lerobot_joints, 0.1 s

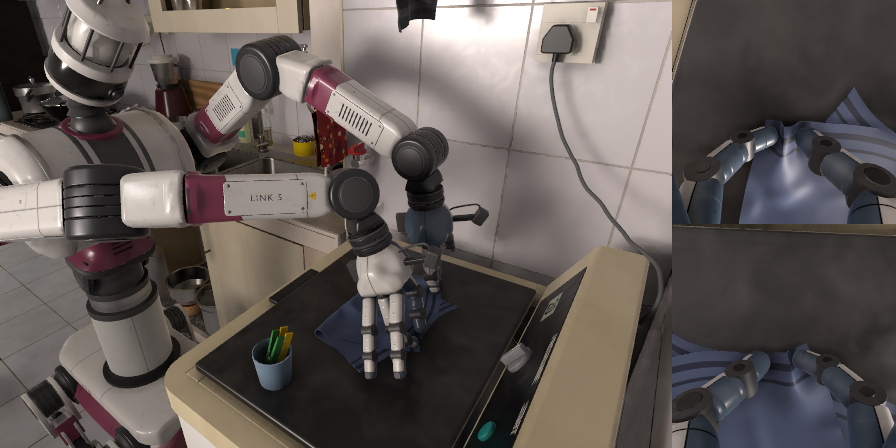R joints 121 -14 68 40 -80 -65 136, 772 107 19, 45 7 -89, 14 -99 -1, 17, tips 0 -20 146, 23 102 129, 0 14 147, -23 102 129. L joints 147 -4 -5 67 4 -53 108, 738 251 19, 17 6 -98, 35 -94 1, 13, tips 0 18 145, 23 -100 132, 0 -13 147, -23 -100 132. Torso joints 126. Camera 988 -352 459, -55 70 -46, 80 60 -3
{"right_j1.pos": 121.1, "right_j2.pos": -13.5, "right_j3.pos": 67.7, "right_j4.pos": 40.1, "right_j5.pos": -80.0, "right_j6.pos": -65.2, "right_j7.pos": 136.4, "right_grip.pos": 13, "right_thumb_x.pos": 0.0, "right_thumb_y.pos": -20.3, "right_thumb_z.pos": 145.8, "right_index_x.pos": 23.0, "right_index_y.pos": 102.4, "right_index_z.pos": 129.1, "right_middle_x.pos": 0.0, "right_middle_y.pos": 14.3, "right_middle_z.pos": 146.9, "right_ring_x.pos": -23.0, "right_ring_y.pos": 102.4, "right_ring_z.pos": 129.2, "left_j1.pos": 146.5, "left_j2.pos": -3.7, "left_j3.pos": -5.4, "left_j4.pos": 67.3, "left_j5.pos": 4.2, "left_j6.pos": -53.4, "left_j7.pos": 108.1, "left_grip.pos": 10, "left_thumb_x.pos": 0.0, "left_thumb_y.pos": 18.3, "left_thumb_z.pos": 145.4, "left_index_x.pos": 23.0, "left_index_y.pos": -99.7, "left_index_z.pos": 131.8, "left_middle_x.pos": 0.0, "left_middle_y.pos": -12.5, "left_middle_z.pos": 146.7, "left_ring_x.pos": -23.0, "left_ring_y.pos": -99.7, "left_ring_z.pos": 131.8, "t1.pos": 126.3}

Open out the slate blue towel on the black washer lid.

{"right_j1.pos": 120.8, "right_j2.pos": -14.0, "right_j3.pos": 67.4, "right_j4.pos": 39.0, "right_j5.pos": -80.1, "right_j6.pos": -65.6, "right_j7.pos": 135.7, "right_grip.pos": 8, "right_thumb_x.pos": 0.0, "right_thumb_y.pos": -19.4, "right_thumb_z.pos": 144.7, "right_index_x.pos": 23.0, "right_index_y.pos": 102.5, "right_index_z.pos": 129.1, "right_middle_x.pos": 0.0, "right_middle_y.pos": 8.2, "right_middle_z.pos": 146.5, "right_ring_x.pos": -23.0, "right_ring_y.pos": 102.1, "right_ring_z.pos": 130.2, "left_j1.pos": 146.3, "left_j2.pos": -3.8, "left_j3.pos": -5.6, "left_j4.pos": 67.0, "left_j5.pos": 4.1, "left_j6.pos": -53.7, "left_j7.pos": 108.2, "left_grip.pos": 0, "left_thumb_x.pos": 0.0, "left_thumb_y.pos": 13.1, "left_thumb_z.pos": 145.2, "left_index_x.pos": 23.0, "left_index_y.pos": -102.5, "left_index_z.pos": 129.1, "left_middle_x.pos": 0.0, "left_middle_y.pos": -7.5, "left_middle_z.pos": 146.7, "left_ring_x.pos": -23.0, "left_ring_y.pos": -102.5, "left_ring_z.pos": 129.1, "t1.pos": 125.2}
